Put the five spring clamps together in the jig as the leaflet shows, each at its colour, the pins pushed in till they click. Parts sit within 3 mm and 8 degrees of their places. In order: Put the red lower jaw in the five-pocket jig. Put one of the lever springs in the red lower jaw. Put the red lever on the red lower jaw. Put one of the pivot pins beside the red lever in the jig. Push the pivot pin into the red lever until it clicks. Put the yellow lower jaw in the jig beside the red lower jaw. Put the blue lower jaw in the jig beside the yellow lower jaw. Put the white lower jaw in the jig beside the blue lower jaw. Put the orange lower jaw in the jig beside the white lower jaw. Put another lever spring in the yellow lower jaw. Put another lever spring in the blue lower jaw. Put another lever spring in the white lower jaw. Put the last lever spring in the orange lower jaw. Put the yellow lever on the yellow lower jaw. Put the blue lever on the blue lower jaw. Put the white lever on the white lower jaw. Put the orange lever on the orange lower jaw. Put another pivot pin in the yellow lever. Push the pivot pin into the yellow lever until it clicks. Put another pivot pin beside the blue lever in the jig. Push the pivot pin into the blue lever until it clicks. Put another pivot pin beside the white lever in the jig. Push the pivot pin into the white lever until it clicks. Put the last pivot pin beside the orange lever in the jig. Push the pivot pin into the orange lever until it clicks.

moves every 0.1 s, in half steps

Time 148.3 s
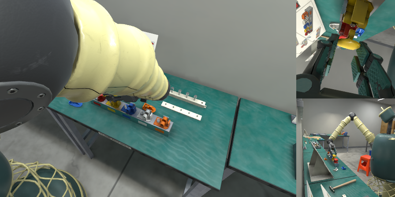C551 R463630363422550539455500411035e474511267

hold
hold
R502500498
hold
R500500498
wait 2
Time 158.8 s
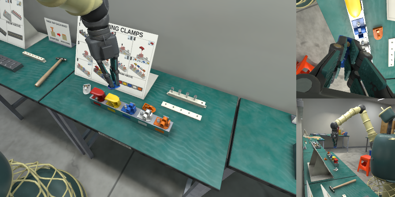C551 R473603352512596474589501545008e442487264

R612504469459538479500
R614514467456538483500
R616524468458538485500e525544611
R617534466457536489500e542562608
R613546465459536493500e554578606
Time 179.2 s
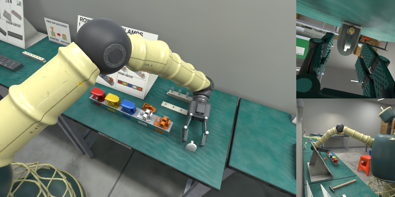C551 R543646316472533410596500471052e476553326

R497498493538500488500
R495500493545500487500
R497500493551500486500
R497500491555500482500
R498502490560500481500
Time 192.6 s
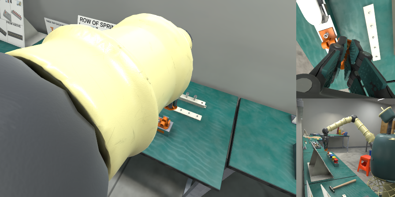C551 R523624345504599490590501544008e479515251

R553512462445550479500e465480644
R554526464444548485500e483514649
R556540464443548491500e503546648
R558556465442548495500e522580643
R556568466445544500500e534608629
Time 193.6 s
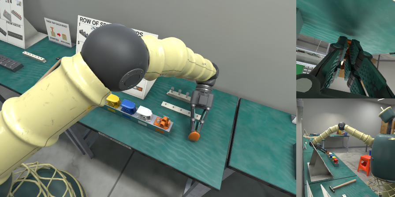C551 R548648329476558422596500471008e485548308

R500508498
hold
hold
hold
R500504500
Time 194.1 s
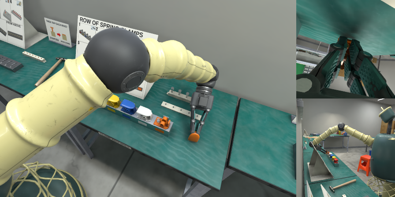C551 R548649328476557422596500471008e485549309

R500510500498500498500
R500510500
R500506500500500500540
R500502500500500500540
R500500500500500500539
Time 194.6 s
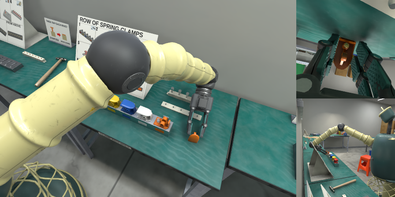C551 R548652328476557421596499471047e486551310

hold
R498498500502500498500
R497496495513500496500
R497492491526500492500
R496490487536500487500
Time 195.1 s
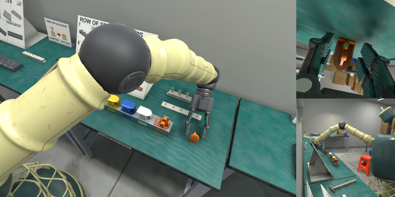C551 R548651327479568429596499471052e486545304

R494492487545500487500
R494496485549500485500
R497498483553502486500
R495500483555502484500e503444353
R495500483557500483500
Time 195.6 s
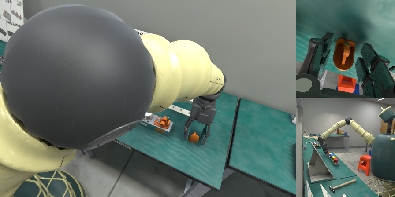C551 R547651323491595469596499470052e486527273

R495500481559500483500
R495500481559500483500
R495502481557500483500
R495502481553500484500
R495502483549500485500e497534352
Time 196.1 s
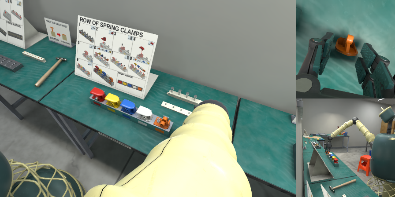C551 R545651318507597521595499470052e484523231

R494502485547500487500e497546364
R496504485540500488500e496548386
R498504490532498491500
R497504495517498495500
R498502498
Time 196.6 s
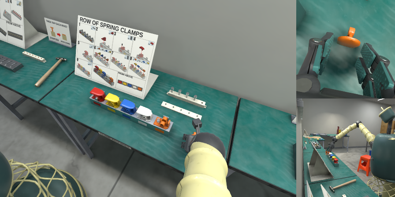C551 R545652315515587548596500471052e483535204

hold
hold
hold
hold
hold
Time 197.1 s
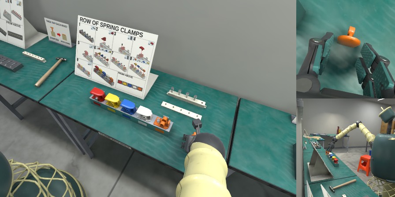C551 R545652315515587547596500471052e483534204

R500500500
hold
hold
R498498502
R497496504502500498475
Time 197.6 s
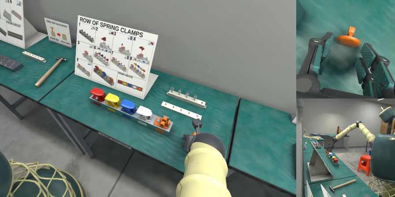C551 R545652315515587547596500471052e483535204

hold
R498500502500500500500
hold
hold
hold
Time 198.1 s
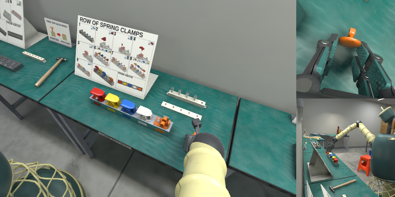C551 R544652316515586548596499471035e483534204

R500486500
R498468502498502502500
R489450508487514504500e479450531
R479442517476528508500e468418572
R470440526467538515500e469416594
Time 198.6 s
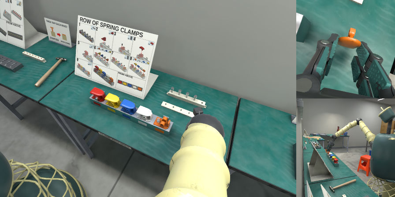C551 R542641317516592535590500457035e479524211

R463440531462546520500e473426609
R465444531459552526500e477436624
R469452530461554532500
R474464526466556539500
R471466528469556542500
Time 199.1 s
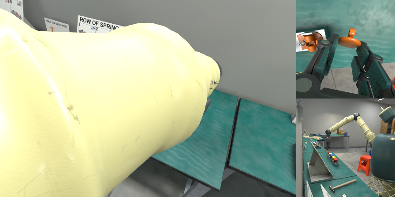C551 R533628325495600497558500419035e473509242

R470470526473554542500
R470476526479554545500e527528561
R472482522484556550500e537542538
R475488520488556551500e541546521
R473494520494554552500
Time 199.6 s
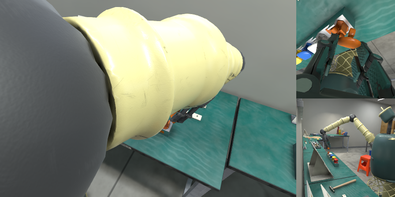C551 R525623331450587495510500400035e479516257

R469500517500554553500
R469510515506556552500
R472516514510556550500
R474522512511550544500
R476528510513542534500
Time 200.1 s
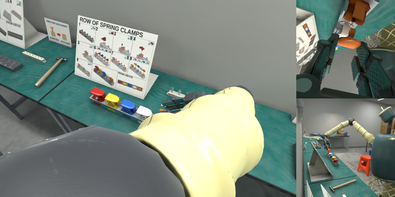C551 R517627336424557531462500407035e490529246

R485524506511526522500
R492516501506512511500
R498506502502504502500
R498502502
hold
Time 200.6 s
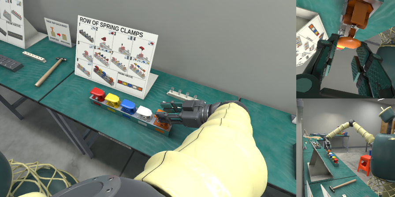C551 R516630336423550539455500411035e492533240

hold
hold
hold
R498498502
R498496502
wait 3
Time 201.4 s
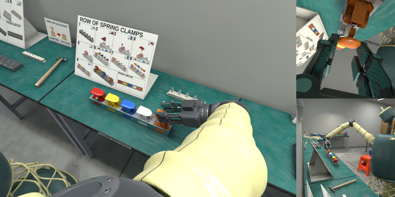C551 R516629336423550539455500411035e492533240

R498502502
R498504500500498502500
R498508500499496504500
R500510502
R500508502
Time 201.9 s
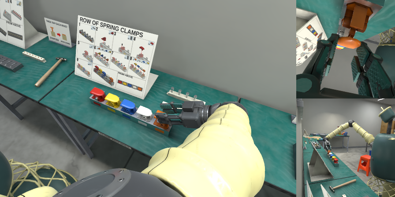C551 R516632336421549538456499410035e493535242

R498508500
R498508500
R500510500
R500510500
R500508500
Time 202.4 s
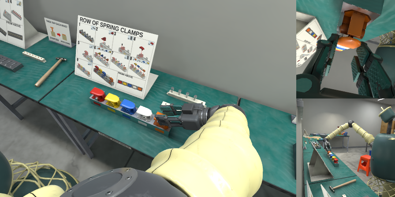C551 R516634336421549538456499410035e494536242

hold
hold
hold
R498500500500500500514
R498500500500500500511
hold
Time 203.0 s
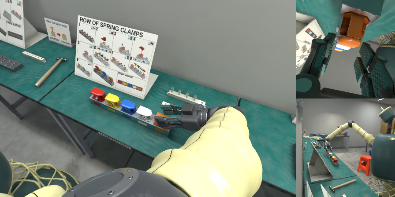C551 R516635336421549538456499410049e494537242

hold
hold
hold
R500484502
R500466502500500500482e492488489
R507456507500506500500e491488482
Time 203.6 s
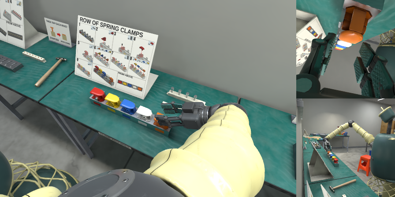C551 R516631336421549538456499410043e494535241

R520454517502516502500e493490483
R547462538505534507500
R568476557509552509500
R579494565510562512500
R583508568513566510500
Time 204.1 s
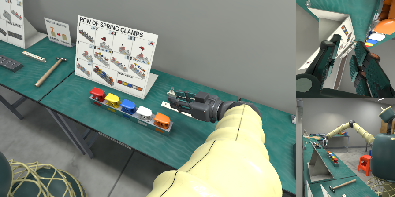C551 R530623348437541566427499431028e494537236

R584522572515566506500
R582528572515566506500
R579536567514564504500
R570540558512558502500
R550538542510542502500
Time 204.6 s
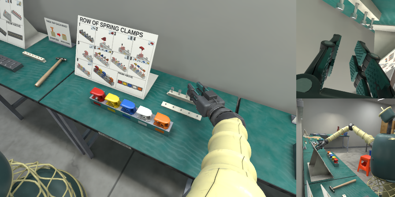C551 R552631366483528594402500482028e500550231

R530532525506528499500
R514522512502516498500
R503512505
hold
hold
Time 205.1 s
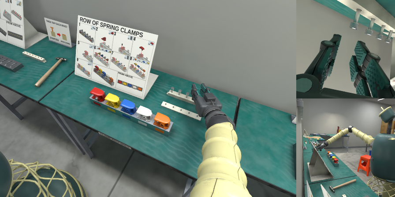C551 R556637370495526596400500494028e503558230

R498500500
hold
hold
R500506502
R500514502502500500500
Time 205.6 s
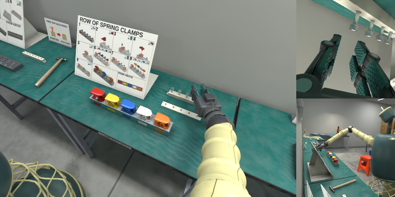C551 R556638370495526596400501495028e503558230

R500520502
R500520500
R498514500
R498508502
R498506502
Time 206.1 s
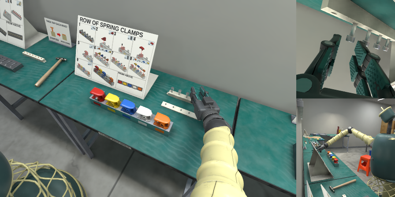C551 R557642370495525597400500495028e504562230

hold
hold
R500498500500500500479
hold
hold
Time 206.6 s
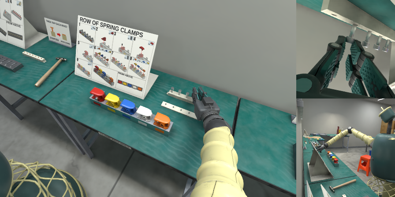C551 R557642370495525597400500495013e504562230

hold
hold
hold
R498488500
R498476500
R498468500
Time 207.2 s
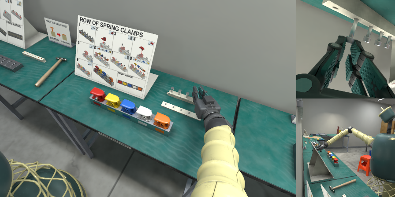C551 R557639370495525597400500495013e504561230

R496462499498498500500
R481454493492488499500
R464448484484474498500
R439452476475456494500
R420462467465442489500
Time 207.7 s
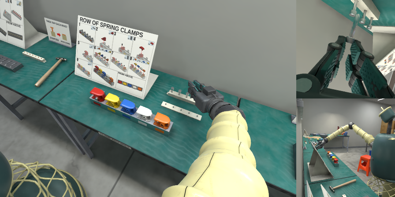C551 R547627366474538588404502471012e498544235

R413474464462436484500
R411480464462434482500
R408486467465432478500
R406490469468432475500
R402496468472432469500
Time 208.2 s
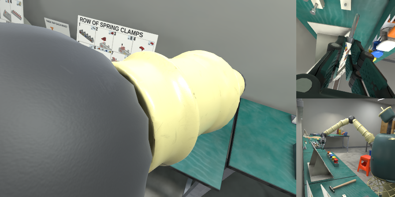C551 R522623356444570545439502421013e484521255

R399498470475432468500
R399498470479434464500
R401500470486434463500
R401500470490434462500
R401504470494434461500
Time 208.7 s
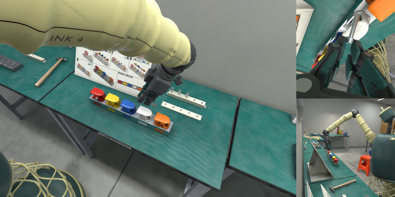C551 R495624348460591502496501400013e463502268

R401508472500434460500
R401510472506434460500e410440492
R403514471510434463500e414448478
R407516471515436466500
R411522474519436469500
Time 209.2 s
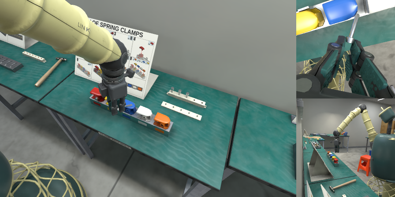C551 R469628340497600498556500417013e438486265

R415532477523436469500
R423546488526440474500
R435554502527444480500
R461550514520462489500
R489538519511482496500
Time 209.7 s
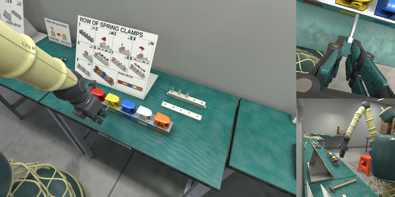C551 R453640339512597521588500452013e425480269

R501524516504492499500
R503514509
R501504504
hold
hold
hold
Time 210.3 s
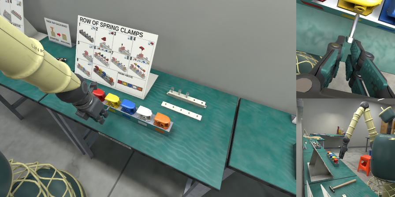C551 R453643341512597523589500454013e426482274

hold
R500500500
R502502502500498500500
R506502503500496500500
R505502507
R505500509
R504500511
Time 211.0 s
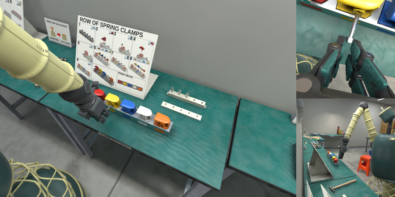C551 R455644342511597523590500456013e428483274

R504500511
R505500509
R504500511
R504500511
R506500511
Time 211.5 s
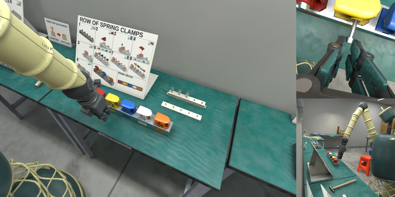C551 R456644345511597523590500456013e429484276

R506500511
R507500509
hold
hold
hold
hold
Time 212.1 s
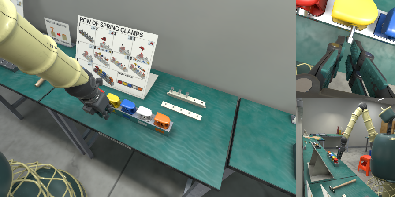C551 R457644347511597523590500456013e431484276

hold
R501500506
R504502511
R506502513
R508500515
R509500518
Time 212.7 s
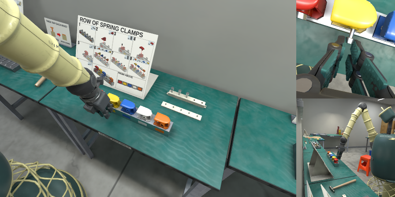C551 R458644348511597522590500456013e431485277

R509500520
R509500520
R507502517
R506502513
hold
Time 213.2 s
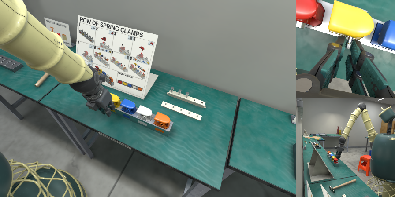C551 R459644351511597522590500456012e433486279

R502500502
R498498498
hold
hold
hold
